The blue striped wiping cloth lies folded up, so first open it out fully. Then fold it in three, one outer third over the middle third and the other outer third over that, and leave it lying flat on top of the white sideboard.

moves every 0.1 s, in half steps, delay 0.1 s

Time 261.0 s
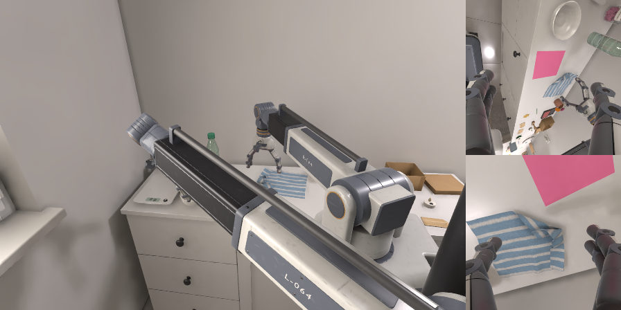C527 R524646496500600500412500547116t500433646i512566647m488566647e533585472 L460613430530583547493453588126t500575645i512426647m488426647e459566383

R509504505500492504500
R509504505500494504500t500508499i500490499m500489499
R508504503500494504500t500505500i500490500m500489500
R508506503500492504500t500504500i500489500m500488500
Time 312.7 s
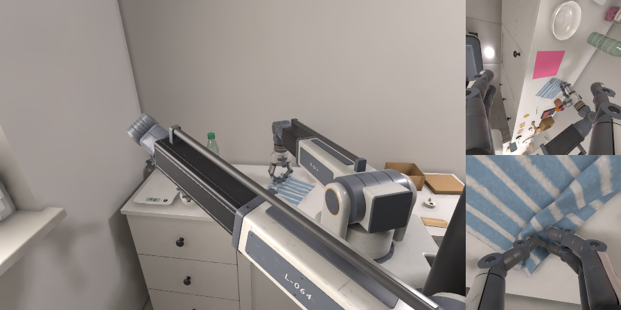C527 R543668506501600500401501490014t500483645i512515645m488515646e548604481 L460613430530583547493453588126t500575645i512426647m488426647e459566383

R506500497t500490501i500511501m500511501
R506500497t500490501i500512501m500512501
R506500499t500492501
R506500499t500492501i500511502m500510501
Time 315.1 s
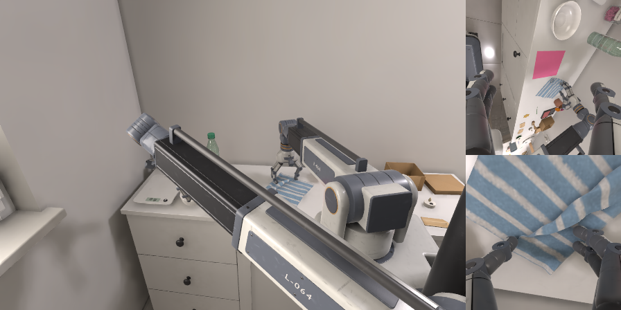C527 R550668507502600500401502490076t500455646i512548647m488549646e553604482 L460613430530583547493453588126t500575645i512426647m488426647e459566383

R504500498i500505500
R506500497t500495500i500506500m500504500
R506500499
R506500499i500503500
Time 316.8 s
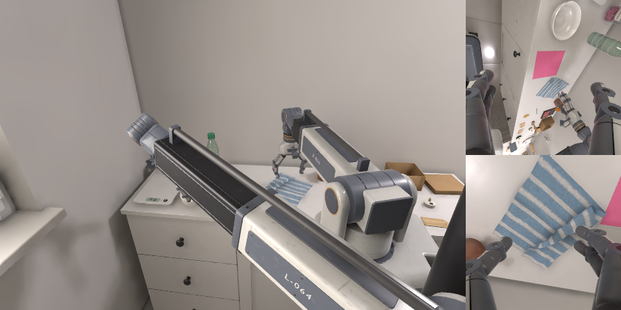C527 R549649488501600501401501490086t500448646i512551647m488551647e553589465 L460613430530583547493453588126t500575645i512426647m488426647e459566383

R497482472
hold
hold
R500498498
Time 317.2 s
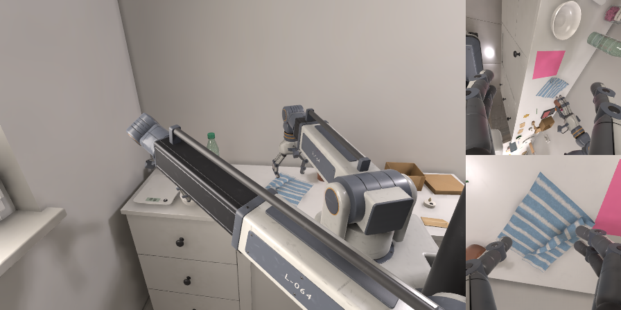C527 R548646483500600500401500490086t500448646i512551647m488551647e553586458 L460613430530583547493453588126t500575645i512426647m488426647e459566383

R500500500500506500500t500504500i500495500m500495500
R501502506500518502500
R501504512500530502500i500495500
R501506514500534500500t500502500i500495500m500495500
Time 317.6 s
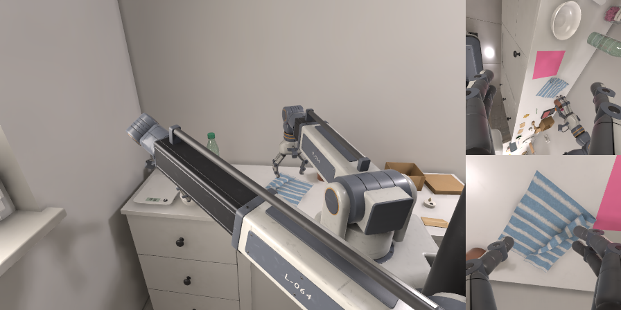C527 R548646484500600500400500498079t500451646i512547647m488547647e553586459 L460613430530583547493453588126t500575645i512426647m488426647e459566383

R501506514500534500500t500502500i500495500m500495500
R501506514500534500500t500502500i500495500m500495500
R503506514500534500500t500503500i500495500m500495500
R503506514500534500500t500503500i500495500m500495500
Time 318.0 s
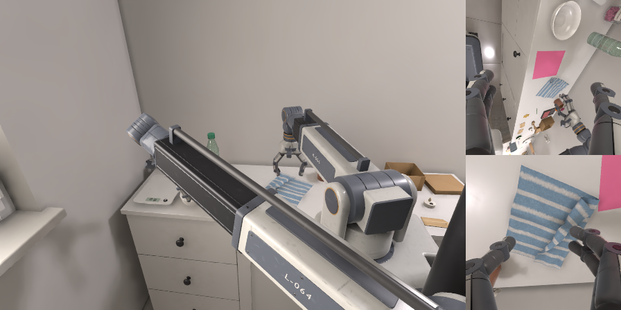C527 R549648488500600500403500524072t500453646i512542647m488542647e553588463 L460613430530583547493453588126t500575645i512426647m488426647e459566383

R501506514500534500500t500504500i500495500m500495500
R501506512498534500500t500504500i500495500m500495500
R501504512498534500500t500505500i500495500m500495500
R501504514500534500500t500505500i500495500m500495500
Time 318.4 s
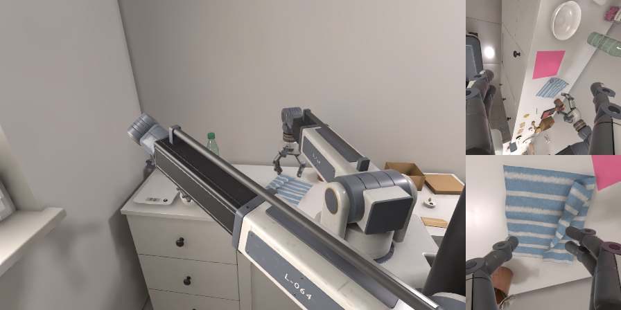C527 R549650491500600499412501548062t500457646i512537647m488537647e553589466 L460613430530583547493453588126t500575645i512426647m488426647e459566383

R501506514500534500500t500505500i500495500m500495500
R501506514500532500500t500505500i500495500m500495500
R501506514500532500500t500505500i500495500m500495500
R501506514500534500500t500505500i500495500m500495500
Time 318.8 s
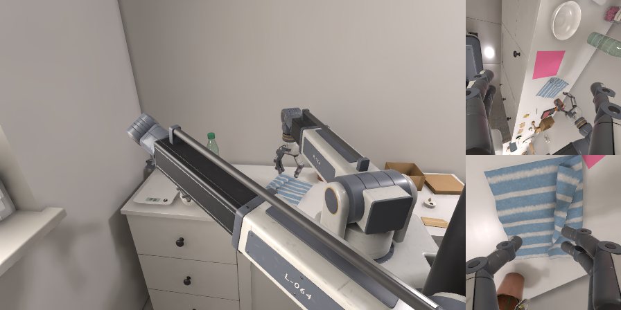C527 R549652495500600498428501570050t500464646i512531647m488531647e553591471 L460613430530583547493453588126t500575645i512426647m488426647e459566383

R501506514500534500500t500505500i500495500m500495500
R501504514500534500500t500505500i500495500m500494500
R503504514500534500500t500505500i500495500m500494500
R503506514500534500500t500505500i500495500m500494500
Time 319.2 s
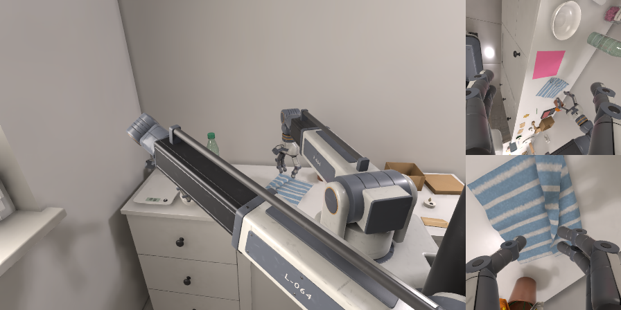C527 R549654498500600498446502584040t500469646i512526647m488526647e553592474 L460613430530583547493453588126t500575645i512426647m488426647e459566383

R501506512500534500500t500506500i500495500m500494500
R501504512500534500500t500506500i500495500m500494500
R501504514500534500500t500506500i500495500m500494500
R501506514500534500500t500506500i500495500m500494500
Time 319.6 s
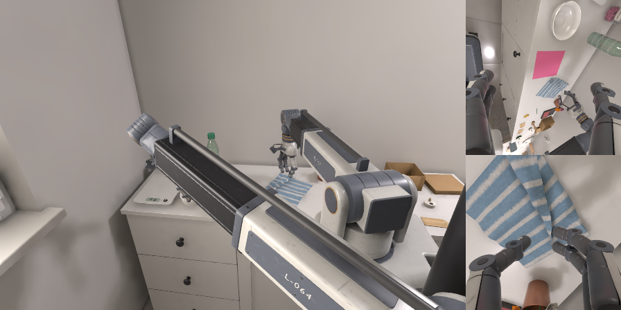C527 R550656501499600498469502595027t500475646i512520647m488519647e554593477 L460613430530583547493453588126t500575645i512426647m488426647e459566383

R501506514500532500500t500506500i500495500m500494500
R501506514500532500500t500506500i500495500m500494500
R501506514500534500500t500506500i500495500m500494500
R501506512500534500500t500506500i500495500m500494500
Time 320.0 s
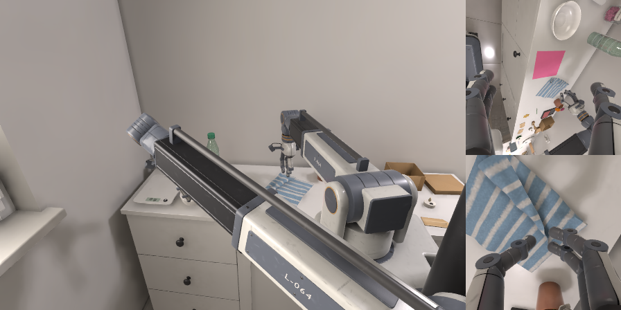C527 R550658505499600497496503600012t500483646i512514647m488511647e554595482 L460613430530583547493453588126t500575645i512426647m488426647e459566383

R501504514500534500500t500506500i500495500m500494500
R501504514500534500500t500506500i500495500m500494500
R501504514498534498500t500506500i500495500
R501506512498534498500t500506500i500494500
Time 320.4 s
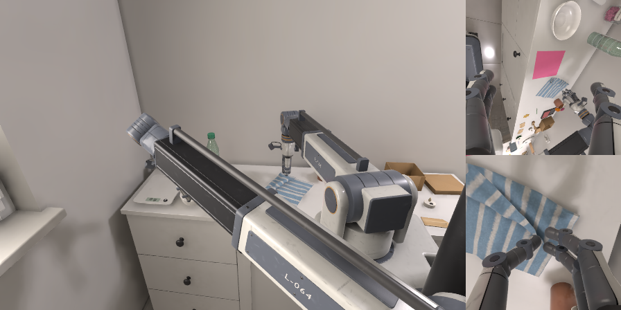C527 R550660508499600497522503598000t500490646i512509647m488505647e554597485 L460613430530583547493453588126t500575645i512426647m488426647e459566383

R501504510500528500500t500502499i500498499m500497499
R503500506500516500500t500511495i500491496m500492496
R502498500t500519489i500485492m500485492
Rt500526484i500480489m500480488
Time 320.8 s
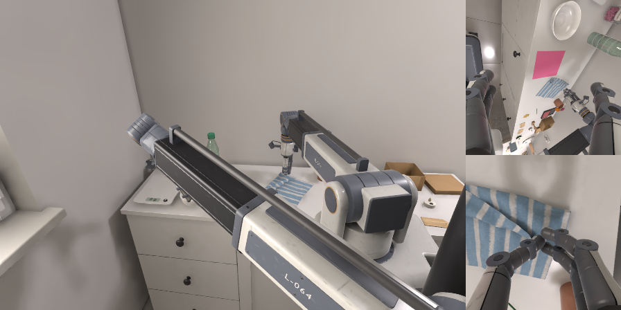C527 R550661510499600496535504594000t500496644i512503645m488502646e554598487 L460613430530583547493453588126t500575645i512426647m488426647e459566383

Rt500518489i500486493m500485492
R500502498t500511494i500492496m500491495
R500516498t500503498i500498499m500496498
R500528498t500497501i500502501m500501501
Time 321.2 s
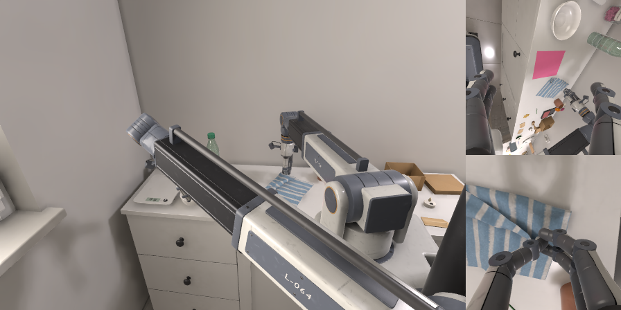C527 R550663510499600496535504594000t500497643i512502645m488502645e554599487 L460613430530583547493453588126t500575645i512426647m488426647e459566383

R502532498i500502501m500501500
R500528498t500498500i500502501m500501500
R499514494t500497500i500504501m500504500
R497500490502500500500t500492501i500508501m500509501
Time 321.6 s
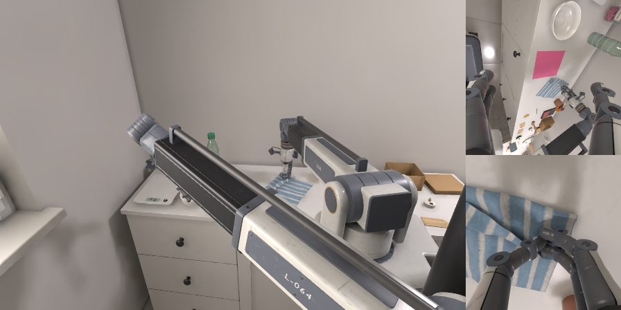C527 R550668510499600496535504594000t500494644i512504646m488503645e554604487 L460613430530583547493453588126t500575645i512426647m488426647e459566383

R497498488t500491501i500510501m500511501
R497500490502500500500t500492501i500510501m500511501
R499500492t500494501i500510501m500511501
R499500492t500494501i500511501m500512501
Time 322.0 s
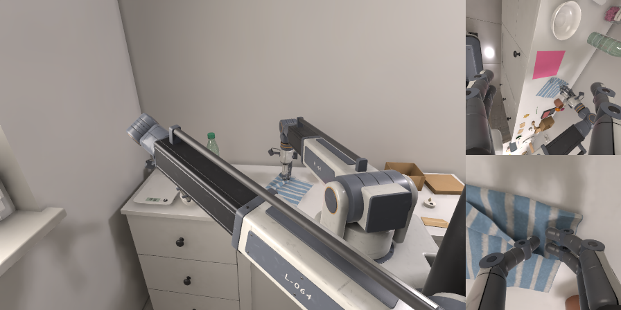C527 R549668508499600498535503594009t500486645i512512646m488512645e554604485 L460613430530583547493453588126t500575645i512426647m488426647e459566383

R497500494i500510501m500512501
R497500494t500492500i500512501m500513501
R499500492t500492501m500511502
R499500492t500492500i500512501m500512501
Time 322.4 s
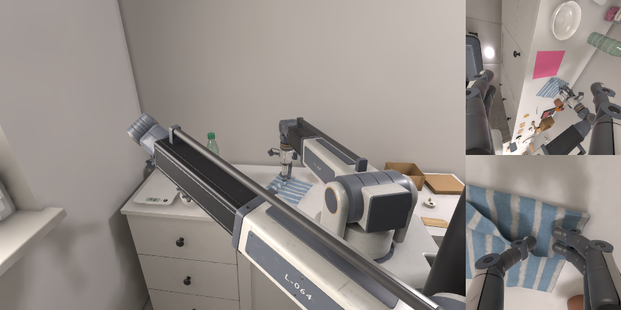C527 R549668507499600498535503594023t500480645i512520646m488521645e553604484 L460613430530583547493453588126t500575645i512426647m488426647e459566383

R499500492m500510501
R497500494t500493500i500510501m500511501
R497500494t500497500i500508501
R499500494t500496500i500509501m500509501
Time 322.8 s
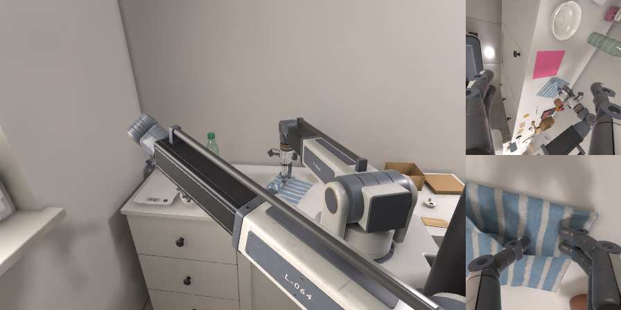C527 R548668506499600498535502594041t500472645i512530646m488530646e553604482 L460613430530583547493453588126t500575645i512426647m488426647e459566383

R499500492t500499500
R499500492t500501500i500505500
R497502492t500501500i500501500m500501500
R497502494t500496500i500499500m500499500
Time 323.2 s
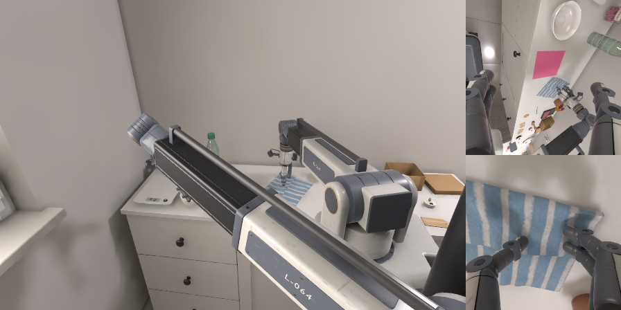C527 R548668505499600498535502594046t500472645i512535646m488535646e552604481 L460613430530583547493453588126t500575645i512426647m488426647e459566383

R499500492t500494500m500498500
R499500492t500492500i500501500m500500501
R497500490
R497500490t500494500i500504500m500503500
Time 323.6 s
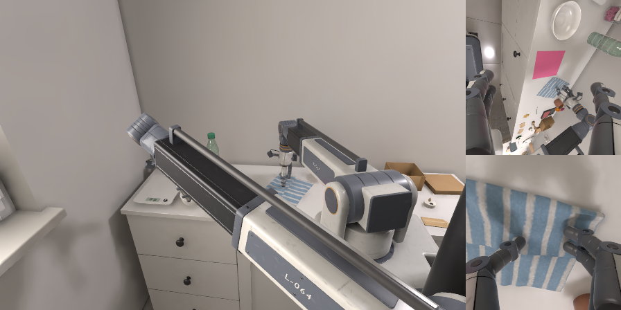C527 R548668504499600498535502594053t500465645i512535646m488536647e552604480 L460613430530583547493453588126t500575645i512426647m488426647e459566383

Rm500503500
R499500492t500495500i500506500m500505500
R497500492i500506500
R497500492t500495500i500508500m500507500
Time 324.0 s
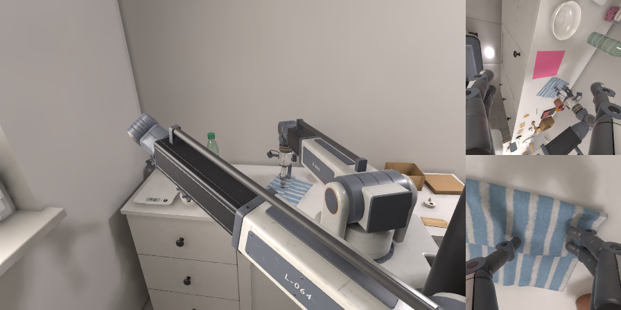C527 R547668502499600498535502594063t500460645i512540646m488540646e552604479 L460613430530583547493453588126t500575645i512426647m488426647e459566383

R499500492i500507501m500506501
R499500492t500495500i500508500m500508500
R497500492t500496500i500507500
R497500492t500495500i500508500m500508500
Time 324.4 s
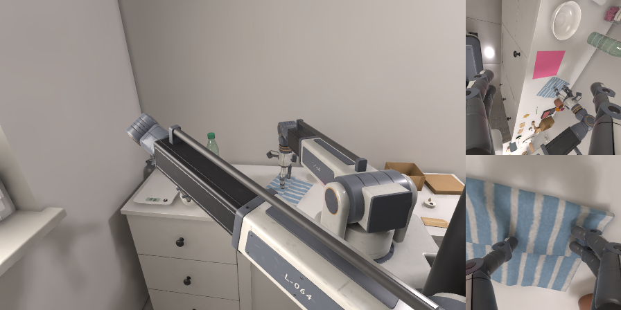C527 R547668501499600498535502594072t500456645i512546647m488545646e552603478 L460613430530583547493453588126t500575645i512426647m488426647e459566383

R499500492t500496500i500507500m500507500
R499500492t500495500i500508500m500508500
R499500492t500496500
R497500492t500495500i500507500m500507500
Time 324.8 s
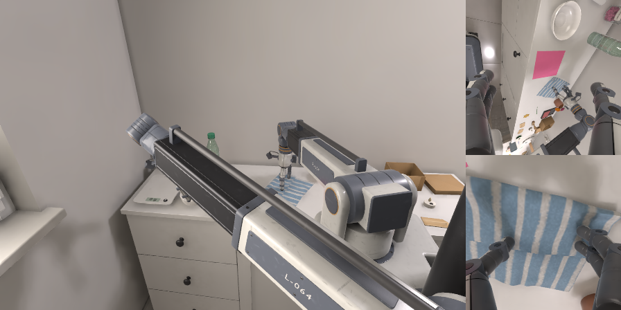C527 R547668500499600498535502594085t500451645i512553646m488553646e551604477 L460613430530583547493453588126t500575645i512426647m488426647e459566383

R497500494t500496500
R497500494t500495500i500505500m500506500
R499500492t500496500
R499500492t500495500i500504499m500505500
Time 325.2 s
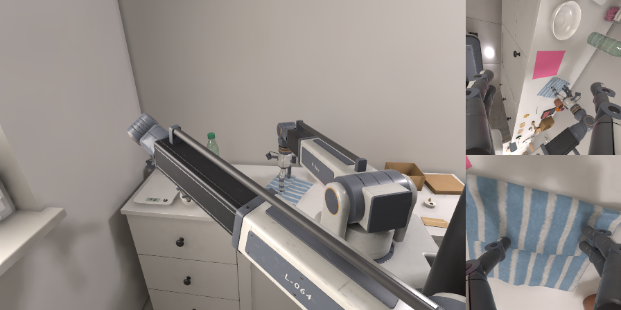C527 R546668499499600498535502594096t500446645i512559646m488559646e551604476 L460613430530583547493453588126t500575645i512426647m488426647e459566383

R497498492t500496500
R497498492t500495500i500504500m500505500
R499498492i500501500m500503500
R499498492t500495500i500501501m500504500
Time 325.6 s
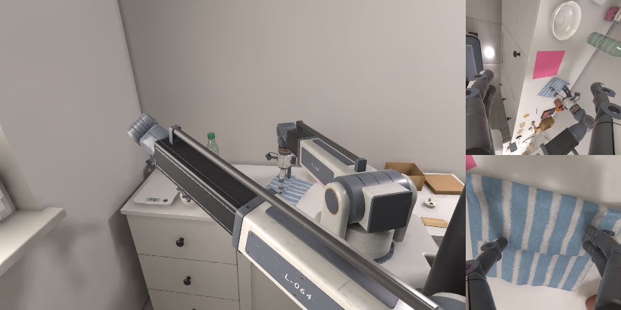C527 R546668498499600498535502594106t500441645i512563646m488564646e551604475 L460613430530583547493453588126t500575645i512426647m488426647e459566383

R497498492i500499501
R497498492t500495500i500502501m500504500
R499498492
R499498494t500495500i500503500m500504500
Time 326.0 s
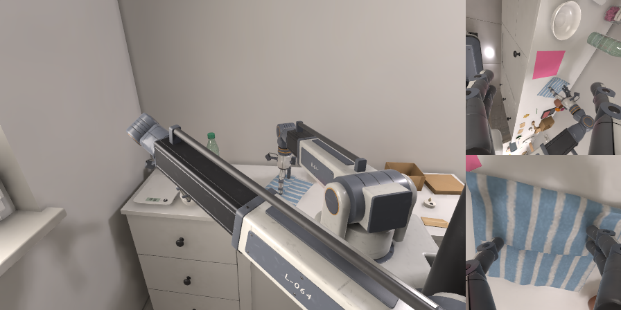C527 R545668496499600498535502594114t500435645i512566646m488568646e550604473 L460613430530583547493453588126t500575645i512426647m488426647e459566383

R499498494i500502500
R499500492t500495500i500504500m500504500
R499498492i500504500
R499498492t500495500i500506500m500504500
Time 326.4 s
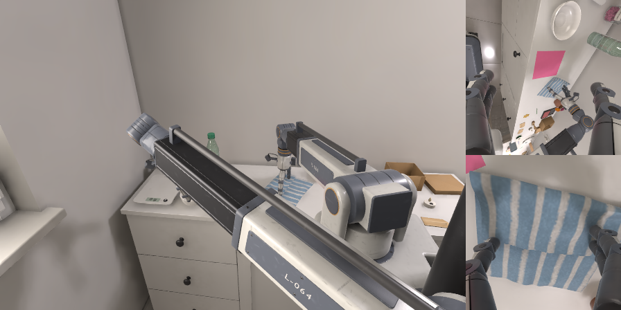C527 R545668495499600498535502594124t500430645i512570646m488573646e550604472 L460613430530583547493453588126t500575645i512426647m488426647e459566383

R499498494500500500500t500497500
R499498494m500501501
R500498496m500499501
Rm500497501
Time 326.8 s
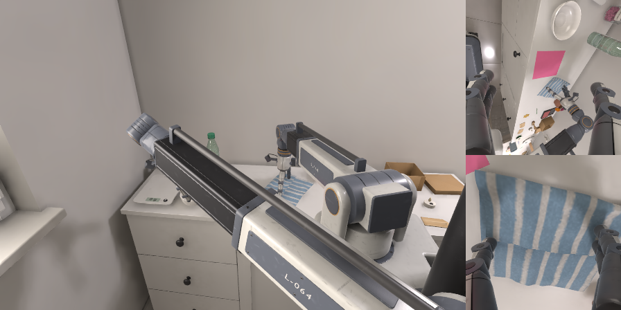C527 R544668494499600498535502594126t500426645i512575646m488576646e550604471 L460613430530583547493453588126t500575645i512426647m488426647e459566383

Ri500499501m500496501
Ri500498501m500496501
Rm500496501
R500498498i500497501
R500480498
R498456498m500497500
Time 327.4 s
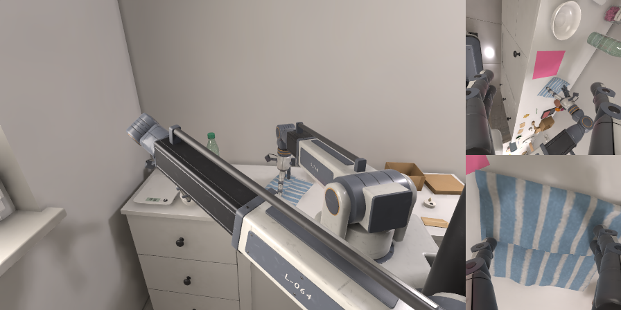C527 R544668494499600498535502594126t500426645i512574647m488573647e550603471 L460613430530583547493453588126t500575645i512426647m488426647e459566383

R490430497500500500500i500499500m500499500
R478414496502500500500m500501499
R470416497504500500500i500500499
R470430497m500502500
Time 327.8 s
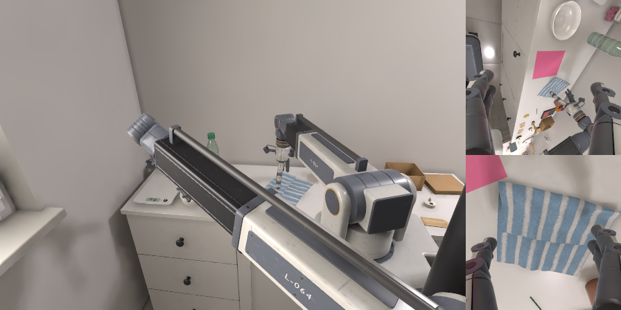C527 R542655494499600499534502594126t500426645i512572647m488571647e548593470 L460613430530583547493453588126t500575645i512426647m488426647e459566383

R480456498502500500500
R492480497
hold
hold
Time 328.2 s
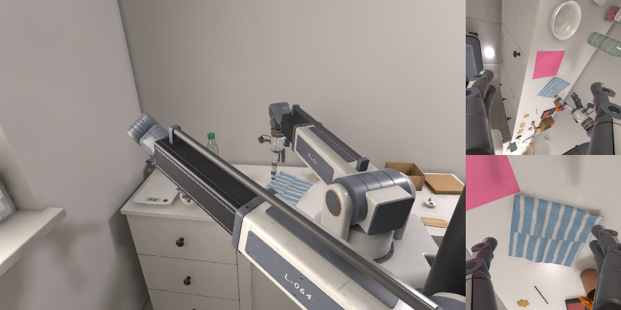C527 R537646494500600500535500594126t500426645i512572646m488573647e544585469 L460613430530583547493453588126t500575645i512426647m488426647e459566383

R506502497500510500500t500502500i500498500m500499500
R510504495500522500500t500510500i500490500m500490500
R511504493500526500500t500512500i500488500m500488500
R511504493500526500500t500511500i500488500m500489500
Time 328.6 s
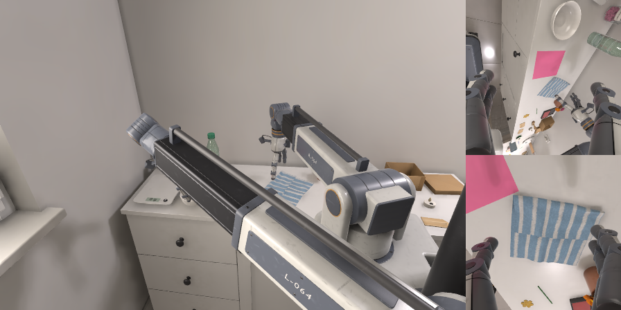C527 R538646494500600500542500591123t500429646i512569647m488570647e545586469 L460613430530583547493453588126t500575645i512426647m488426647e459566383

R513506493500526500500t500508500i500489500m500490500
R513506493500526500500t500506500i500488500m500489500
R511506493500526500500t500505500i500488500m500489500
R511506493500526500500t500505500i500488500m500490500
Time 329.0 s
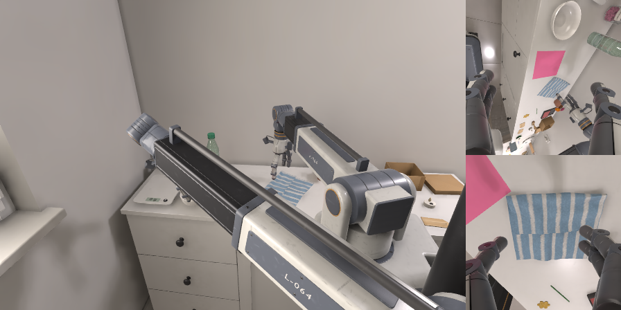C527 R541648493500600500558500581096t500442646i512554647m488556647e547587468 L460613430530583547493453588126t500575645i512426647m488426647e459566383

R511504493500526500500t500507500i500488500m500489500
R511504493500526500500t500508500i500488500m500489500
R511504493500526500500t500509500i500488500m500489500
R512504495500526500500t500509500i500488500m500488500
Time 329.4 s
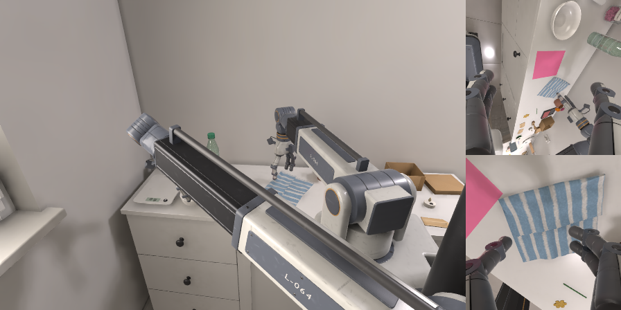C527 R543650492500600500575500567073t500450646i512538647m488541647e549589467 L460613430530583547493453588126t500575645i512426647m488426647e459566383

R512504495500526500500t500509500i500488500m500488500
R511506493500524500500t500508500i500488500m500488500
R511506493502524500500t500511500i500495500m500488500
R511504493502526500500t500512500i500495500m500494500
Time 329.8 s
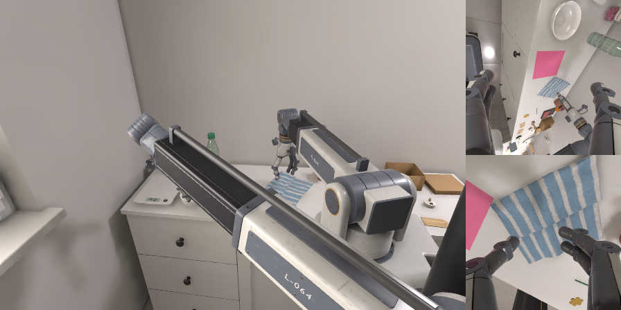C527 R545651491500600500585500553052t500459646i512527647m488530647e550590466 L460613430530583547493453588126t500575645i512426647m488426647e459566383

R513504493500526500500t500512500m500495500
R513506493500526500500t500506500i500499500
R511506493500526500500t500508498i500492498m500492498
R511504493500526500500t500504500i500499500m500499500
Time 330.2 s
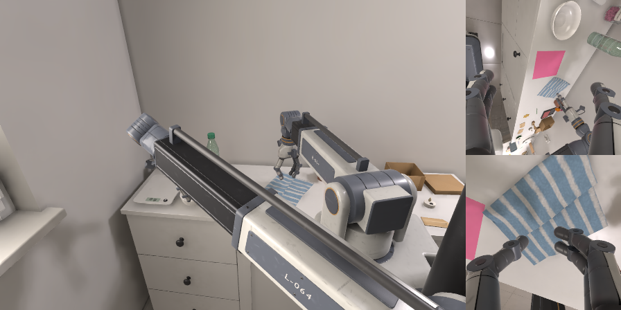C527 R548653490500600500593500536033t500472646i512522647m488522647e552592465 L460613430530583547493453588126t500575645i512426647m488426647e459566383

R512504495500526502500t500508498i500495499m500495498
R512504495500526502500t500516495i500490497m500490496
R511504493500526500500t500501500i500502500m500502500
R511506493500526500500i500505501
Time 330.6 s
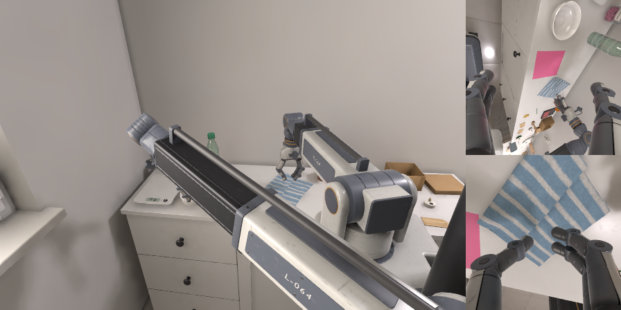C527 R550655489499600500598501517019t500481644i512517646m488517645e554593464 L460613430530583547493453588126t500575645i512426647m488426647e459566383

R511506493500526500500
R511506493500526500500i500504501m500504501
R511504493500526500500
R511504493500526500500
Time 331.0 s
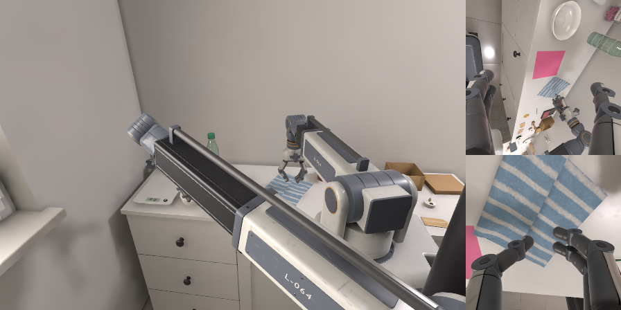C527 R553657487500600500600500495026t500478645i512521646m488521646e557595462 L460613430530583547493453588126t500575645i512426647m488426647e459566383

R511504493500526500500
R512506495500526500500
R512504495500526500500
R511504493500524500500
